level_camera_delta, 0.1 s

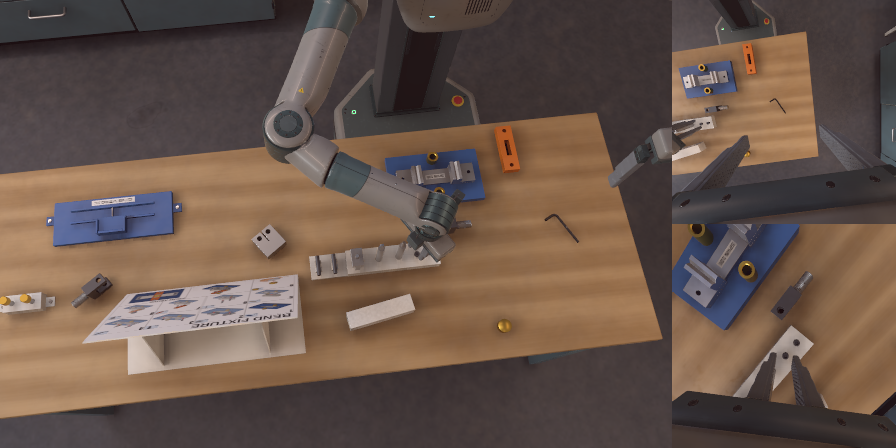R 201 1348 392, 0 100 1, 61 1 -80, 28. L 609 1037 450, 0 100 0, 99 0 12, 128. Base. Camera 1413, 0 95 32, 100 0 0

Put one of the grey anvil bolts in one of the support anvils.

R500507498499500500500 L500500500 B500500500
